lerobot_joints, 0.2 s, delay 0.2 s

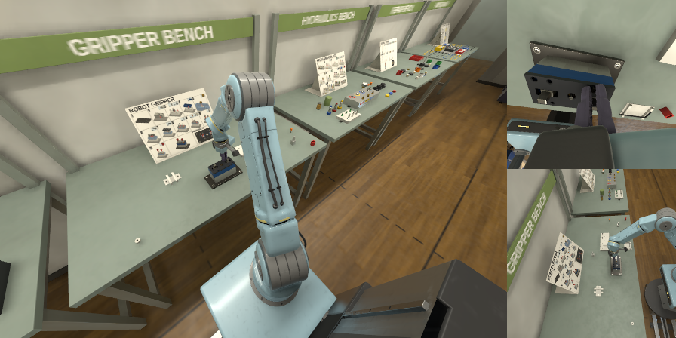R joints 23 37 13 100 -24 52 -42, 568 -129 96, 1 0 -100, 39 -92 0, 7. Torso joints 458. Base. Camera 2 135 665, 54 -42 -73, -62 -78 0
{"j1.pos": 23.4, "j2.pos": 36.8, "j3.pos": 13.1, "j4.pos": 99.7, "j5.pos": -24.5, "j6.pos": 51.7, "j7.pos": -41.8, "grip.pos": 9, "t1.pos": 457.6, "forward.pos": 0.0, "left.pos": 0.0, "turn_left.pos": 0.0}

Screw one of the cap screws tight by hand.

{"j1.pos": 23.3, "j2.pos": 36.8, "j3.pos": 13.0, "j4.pos": 99.7, "j5.pos": -24.4, "j6.pos": 51.7, "j7.pos": -41.4, "grip.pos": 30, "t1.pos": 457.6, "forward.pos": 0.0, "left.pos": 0.0, "turn_left.pos": 0.0}
